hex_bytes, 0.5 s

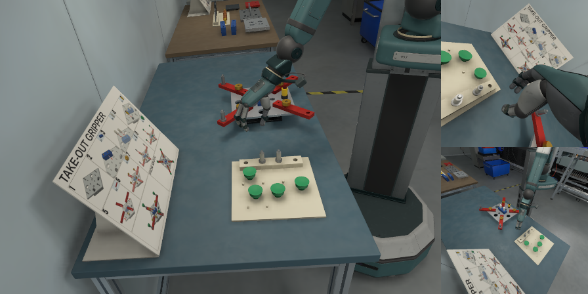R 45 522 805, -6 100 -2, -94 -7 -34, 40, tips 15 19 124, 24 74 125, 6 74 125. Base. Camera 642, -7 59 80, 99 11 0

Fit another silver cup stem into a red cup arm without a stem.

AAC83B9A57FA8126DC950800800800800800800800800800800800800
